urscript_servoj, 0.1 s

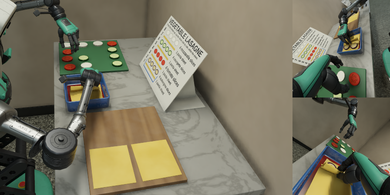R joints 82 40 -72 113 96 -44 -22, 442 75 40, 0 36 -93, 9 93 36, 0, tips 14 36 125, 25 45 124, 6 48 126, -10 43 56, -22 42 50. L joints 104 100 -72 125 119 -72 -29, 399 302 123, 1 -1 -100, -57 82 -1, 61, tips 15 -8 124, 24 -85 125, 6 -85 125, -10 -40 66, -21 -40 59. Torso joints 160. Base. Camera 317 -1045 771, 28 77 -57, 95 -30 6
servoj([1.4312, 0.6992, -1.2599, 1.9750, 1.6835, -0.7744, -0.3796]) # right
rq_move(255) # right
set_thumb([0.014, 0.036, 0.125]) # right
set_index([0.025, 0.045, 0.124]) # right
set_middle([0.006, 0.048, 0.126]) # right
set_ring([-0.010, 0.043, 0.056]) # right
set_little([-0.022, 0.042, 0.050]) # right
servoj([1.8191, 1.7409, -1.2635, 2.1812, 2.0717, -1.2502, -0.5091]) # left
rq_move(92) # left
set_thumb([0.015, -0.008, 0.124]) # left
set_index([0.024, -0.085, 0.125]) # left
set_middle([0.006, -0.085, 0.125]) # left
set_ring([-0.010, -0.040, 0.066]) # left
set_little([-0.021, -0.040, 0.059]) # left
set_torso([0.160])
set_base([0.000, 0.000, 0.0000])

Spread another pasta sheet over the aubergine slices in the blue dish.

servoj([1.4875, 0.6744, -1.3004, 1.9600, 1.6526, -0.8181, -0.3288]) # right
set_thumb([0.019, 0.069, 0.111]) # right
set_index([0.019, 0.036, 0.119]) # right
set_middle([0.004, 0.034, 0.117]) # right
set_ring([-0.010, 0.042, 0.056]) # right
set_little([-0.021, 0.041, 0.051]) # right
servoj([1.8198, 1.7408, -1.2628, 2.1805, 2.0724, -1.2512, -0.5094]) # left
rq_move(91) # left
set_little([-0.022, -0.040, 0.058]) # left
